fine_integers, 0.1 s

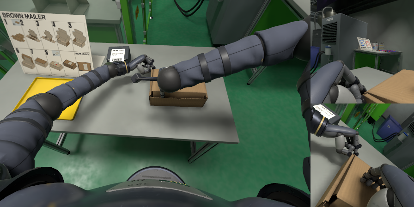R 500 -4 912, 9 0 -100, 100 0 9, 70, tips 15 4 125, 22 89 126, 4 90 125, -12 90 121, -28 91 108. L 646 39 873, -4 -84 -54, -79 36 -49, 0, tips 21 -43 80, 18 -44 123, 6 -44 74, -10 -40 66, -22 -39 60. Camera 118 4 1390, 52 3 -85, 6 -100 0
50046,-440,91235,21728,21841,1006,6988,1509,439,12464,2152,8882,12599,385,8971,12532,-1245,8984,12132,-2760,9121,10834,64614,3891,87321,10416,-21839,11581,0,2055,-4338,8047,1784,-4422,12322,583,-4367,7434,-1003,-4014,6640,-2206,-3858,5986

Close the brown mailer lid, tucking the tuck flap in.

50003,-446,90811,22027,22148,281,6873,1519,508,12466,2157,8873,12602,390,8714,12549,-1250,8942,12132,-2759,9126,10832,64633,3880,87316,10419,-21839,11582,0,2057,-4381,8044,1781,-4521,12326,581,-4372,7433,-984,-3948,6714,-2181,-3865,5958
